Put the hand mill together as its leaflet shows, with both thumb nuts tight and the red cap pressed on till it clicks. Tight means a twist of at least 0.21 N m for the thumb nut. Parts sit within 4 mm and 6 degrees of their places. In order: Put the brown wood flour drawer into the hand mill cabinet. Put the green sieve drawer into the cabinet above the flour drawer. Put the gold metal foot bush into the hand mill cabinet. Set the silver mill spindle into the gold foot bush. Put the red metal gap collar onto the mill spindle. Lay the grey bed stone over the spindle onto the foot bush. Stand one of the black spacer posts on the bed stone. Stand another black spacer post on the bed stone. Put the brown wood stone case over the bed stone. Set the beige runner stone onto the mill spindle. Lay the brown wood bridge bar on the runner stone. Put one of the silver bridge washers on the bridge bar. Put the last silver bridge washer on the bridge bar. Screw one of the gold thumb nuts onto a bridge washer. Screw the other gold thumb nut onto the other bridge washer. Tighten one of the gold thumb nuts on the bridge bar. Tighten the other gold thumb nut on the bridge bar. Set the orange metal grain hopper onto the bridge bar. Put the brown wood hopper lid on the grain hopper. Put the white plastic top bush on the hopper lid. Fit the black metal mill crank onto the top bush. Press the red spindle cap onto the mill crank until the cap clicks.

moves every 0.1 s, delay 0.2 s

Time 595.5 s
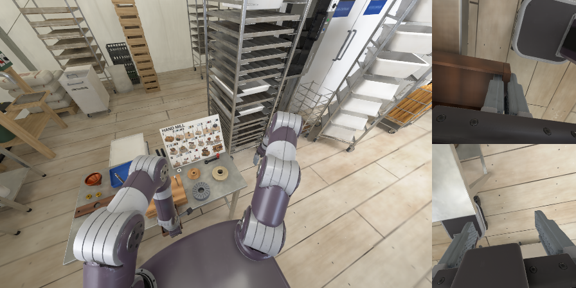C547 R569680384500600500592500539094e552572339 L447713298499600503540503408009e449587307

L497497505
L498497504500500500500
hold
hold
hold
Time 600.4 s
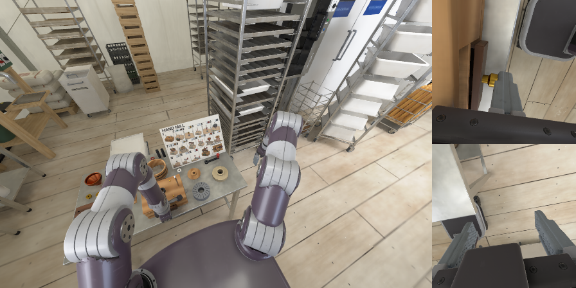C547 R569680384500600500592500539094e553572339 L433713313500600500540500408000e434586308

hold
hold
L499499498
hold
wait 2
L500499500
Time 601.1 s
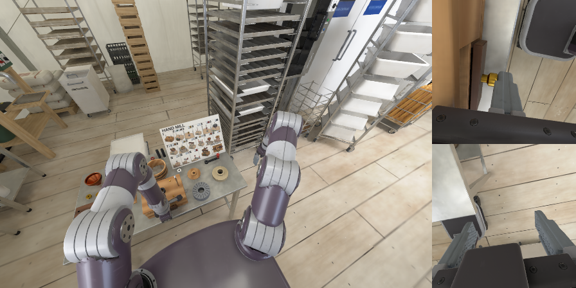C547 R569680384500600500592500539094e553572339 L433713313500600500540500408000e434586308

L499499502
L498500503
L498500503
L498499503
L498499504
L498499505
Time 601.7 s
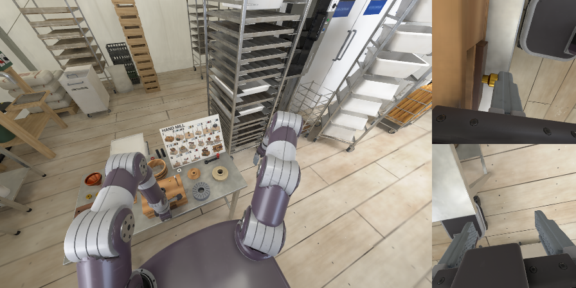C547 R569680384500600500592500539094e553572339 L433713314500600500540500408000e433586308

L497499507
L499500499500500500500
L500499499501500500500
hold
hold
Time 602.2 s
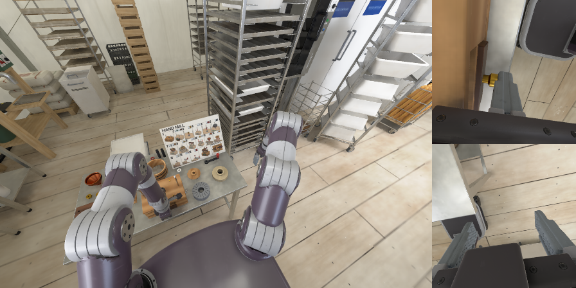C547 R569680384500600500592500539094e552572339 L433713315500600499540499408000e433586309

hold
hold
L502487493501500500522
L503473487
Re500500500 L502463488e504465476
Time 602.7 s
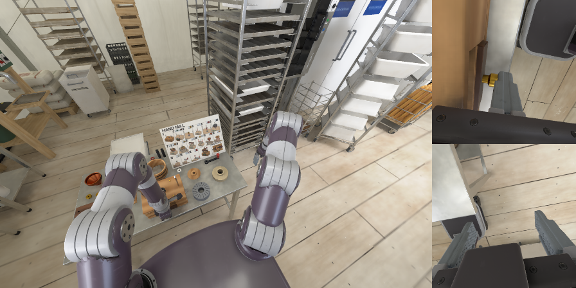C547 R569680384500600500592500539094e553572339 L433712314500600499540499408000e434586308

L496458494501499500500e499463474
Re501499501 L483465493e488468481
L468473493499499500500e476478483
L451483491499499500500
L438489488499498500500
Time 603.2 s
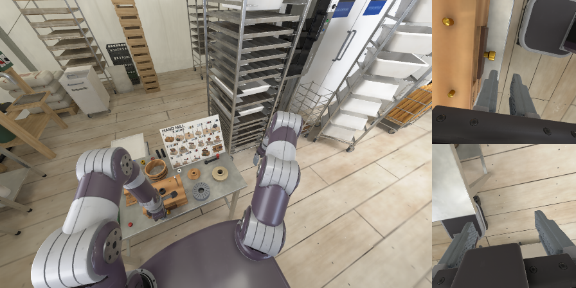C547 R569681384500600500592500539094e552572340 L429695310500600501541501409022e432570299

L432495486
L430499486500498500500
L428502486
L428504486500498501500
L432508488
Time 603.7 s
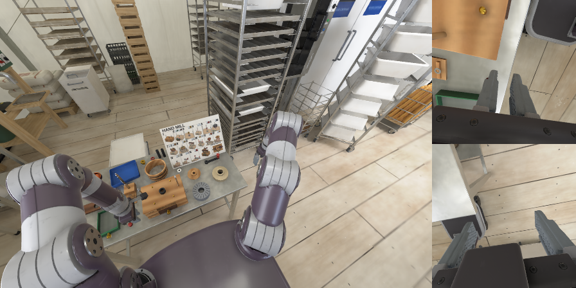C547 R569680384500600500592500539094e553572339 L397690305501600501544501410022e410566288

L438513489499499501500
L452519491
L466523493500499502500
L482526495
L493526497
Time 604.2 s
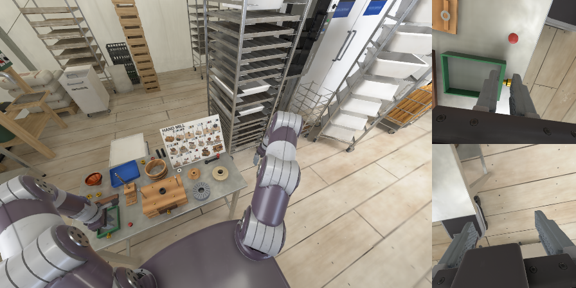C547 R569680384500600500592500539094e553572339 L365699300501600501546500411022e389579280

L498517498
hold
hold
hold
hold
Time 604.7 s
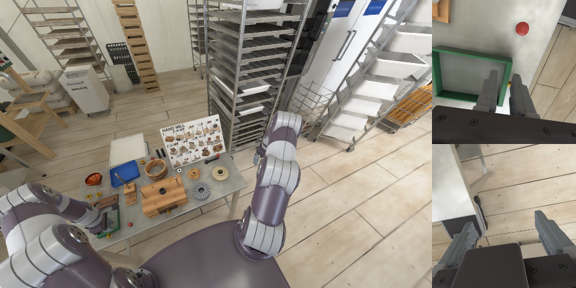C547 R569680384500600500592500539094e553572339 L363706299500600501546501411022e386585281

hold
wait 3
L501511497
L501523495
L500525495
L500519497500500500500
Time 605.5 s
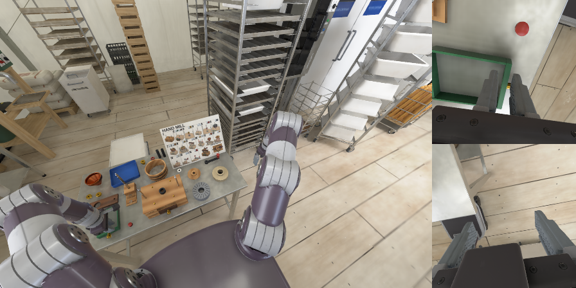C547 R569680384500600500592500539094e553572339 L363711298500600501546501411022e384589282

L500510499
L501503499
hold
L500499499500500500478
hold
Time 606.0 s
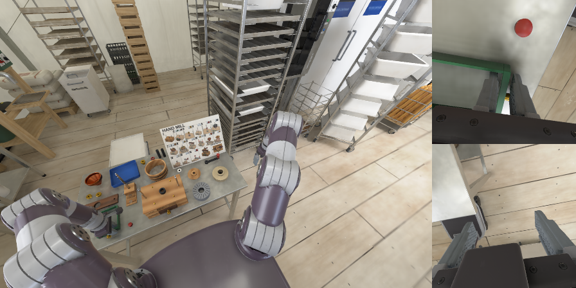C547 R569680384500600500592500539094e553572339 L363717297500600501546501411022e383594282

hold
hold
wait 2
L501486498
L504473496
L512470491
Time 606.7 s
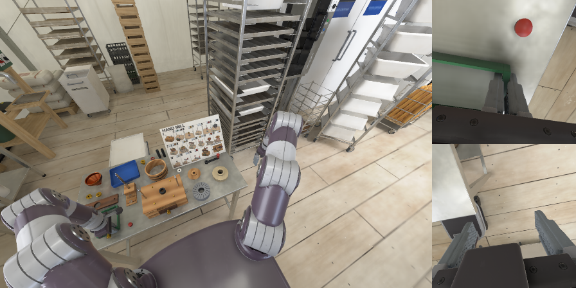C547 R569680384500600500592500539094e553572339 L363716297500600500546500411009e384592282

L522476484
L535484476500501500500
L545491469
Re500501502 L550495466500501499500e520488489
L550497467
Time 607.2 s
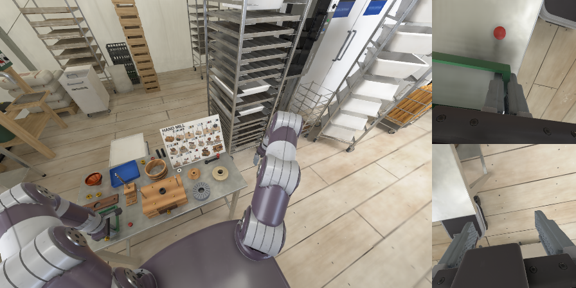C547 R569680384500600500592500539094e553572339 L375704290499600501545501411009e390578278

L551498471500501499500
L552498476500502499500
L556499487
L558499499500501499500
L559500510
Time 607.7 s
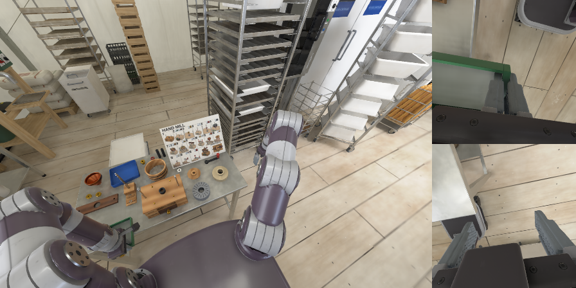C547 R569679385500600500592500539094e553571340 L399702276499600500543501410009e401575274

L559500518501502499500
L557501522503502500500
L554503523505501500500
L550505522506501500500
L546505520507501501500
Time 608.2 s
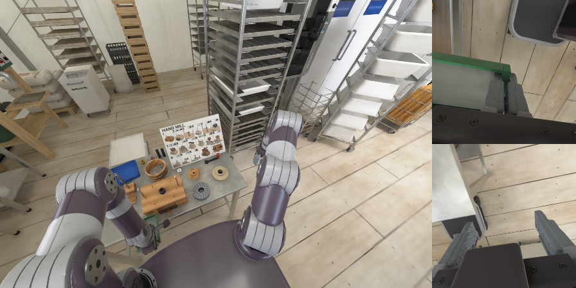C547 R569679384500600500592500539094e553571339 L432703283497600501541502409009e435577291

L533505519507500501500
L517505518506500501500
L506503513504500500500
L501501506503500500500
hold
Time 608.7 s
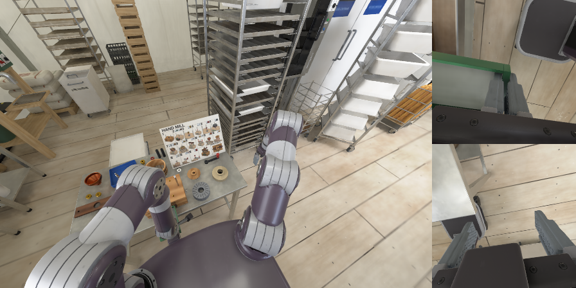C547 R569679384500600500592500539094e552571339 L449706294494599512540513409009e453580292

hold
hold
L500498500
L499498502499501501500
L498498503
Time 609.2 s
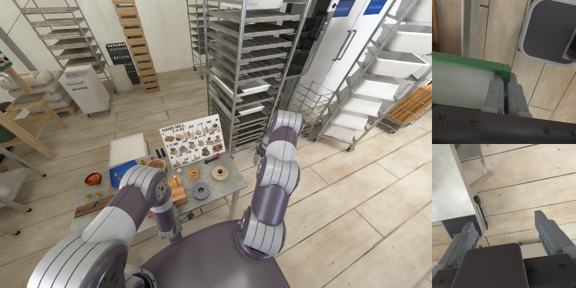C547 R569679384500600500592500539094e552571339 L449706294494599513540515410009e454580292

L498499505
L498500504
L499503501
L499504501
L499501502499499499500
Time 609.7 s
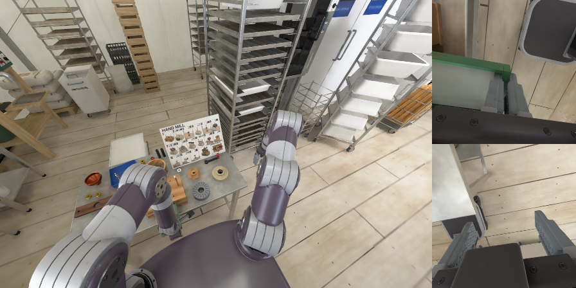C547 R569679384500600500592500539094e552571339 L449706296494599512539514409009e453580293

L499498503498499499500
L498496503497499499500
L498496504497499499500
L497495505498499499500
L497495506498499498500
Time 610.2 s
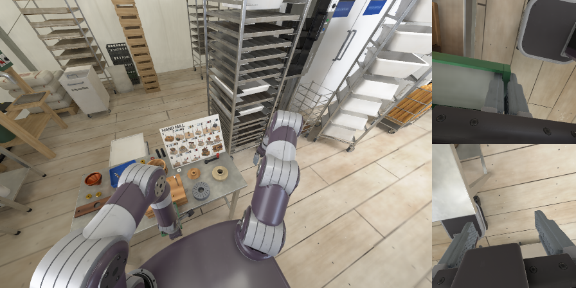C547 R569679385500600500592500539094e552571340 L449706297495599509539510408009e452579294

L497495507498499498500
L499500500500500500500
hold
hold
hold
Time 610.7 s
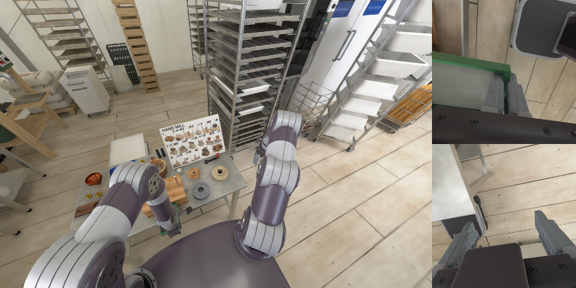C547 R569679385500600500592500539094e552571340 L448704297497600505538505408009e450578294

hold
hold
L500499498
L501499495501500500500
L502501494505499501500
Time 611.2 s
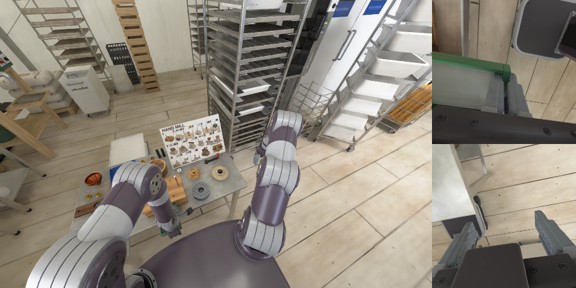C547 R569679385500600500592500539094e552571340 L448705296497600504538505408009e450578294

L502502495508498503500
L501501497506499502500
L500500498503500501500
hold
hold
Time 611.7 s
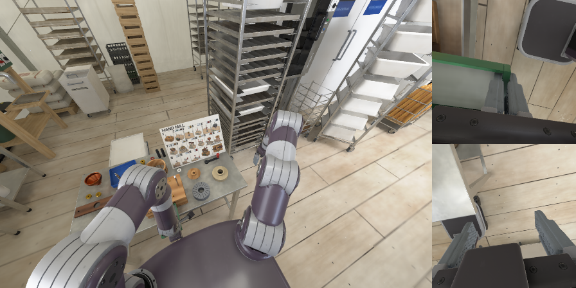C547 R569679384500600500592500539094e552571339 L449705295494599512540514409009e454579292

hold
hold
hold
L500500500499500500500
L499500501
L499500502499500500500
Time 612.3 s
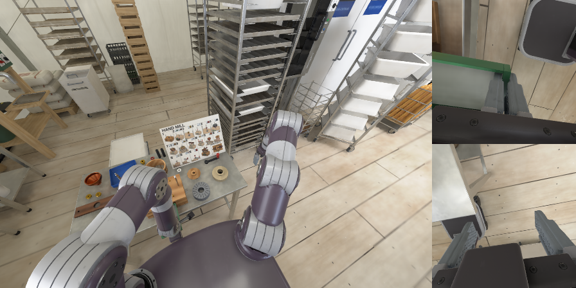C547 R569679384500600500592500539094e552571339 L449705295494599512540514409009e454579292

L498499503
L498501502
L499503500
L499504499500500500500
L499500500499500499500
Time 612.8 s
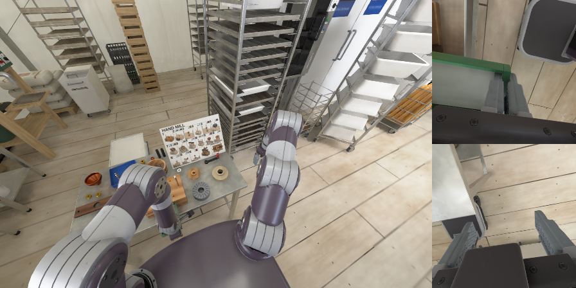C547 R569679384500600500592500539094e553571339 L449706296494599511540512409009e453580293

L499497501498500499500
L499495502498500499500
L499495502498500499500
L498494503498500499500
L498494504498500499500
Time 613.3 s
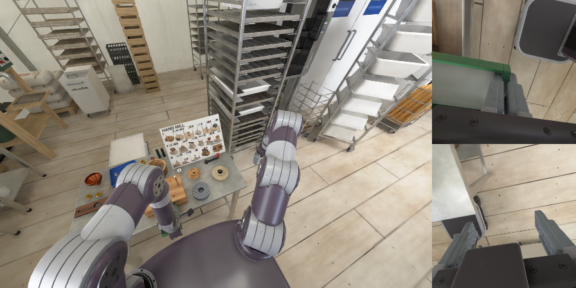C547 R569679385500600500592500539094e552571340 L449706296496600506540507409009e451579294

L497494505498500499500
L497495507499500499500
L499501500
hold
hold
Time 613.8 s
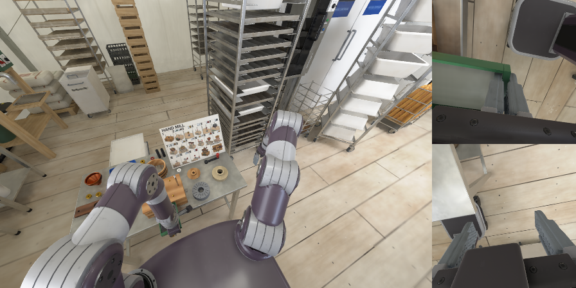C547 R569679385500600500592500539094e552571340 L448704297499600501540502408009e448577293

L500499500
hold
hold
L501499498
L502500495
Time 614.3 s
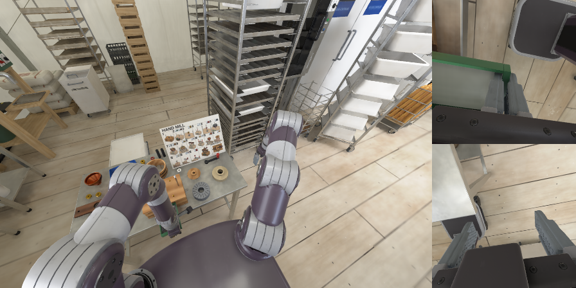C547 R569679384500600500592500539094e552571339 L449704296498600501540502408009e449577293

L503501493502501501500
L502501492505501502500
L502501493507500503500
L501501495506500503500
L500500496
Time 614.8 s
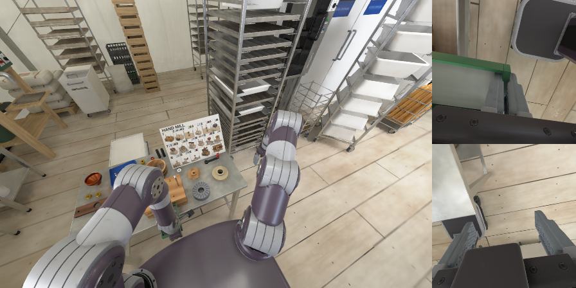C547 R569679384500600500592500539094e553571339 L450705294496600508539509408009e453578291

L500499498501500501500
hold
hold
hold
L499499500
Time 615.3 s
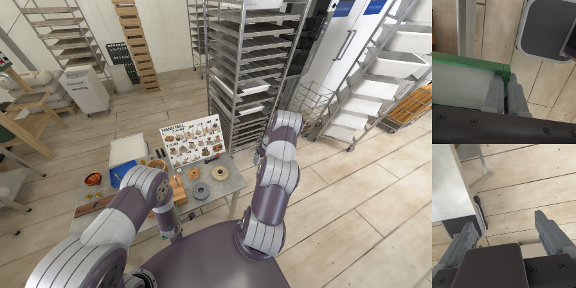C547 R569679384500600500592500539094e552571339 L450705293494599511539512409009e455579291

L498500502
L497500504501499499500
L496499505
L497499504
L497500504
L498501503
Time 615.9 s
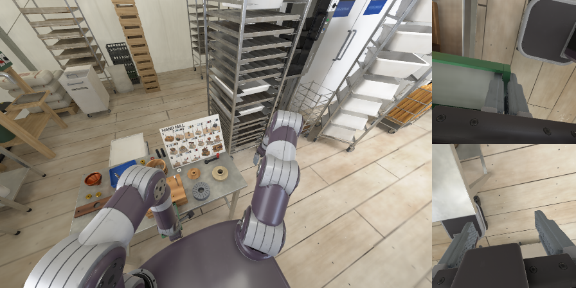C547 R569679384500600500592500539094e553571339 L449705296495599511540512409009e453579292

L499502501
L499503500
L499501500499500500500
L499498500498500499500
L499496501497500499500
